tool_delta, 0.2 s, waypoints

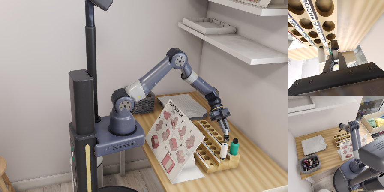R 504 869 1385, 34 71 -62, 88 0 48, 17. Base. Camera 1034, 2 44 90, 100 -4 0

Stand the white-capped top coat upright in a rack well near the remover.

R502498503500505500496 B500500500
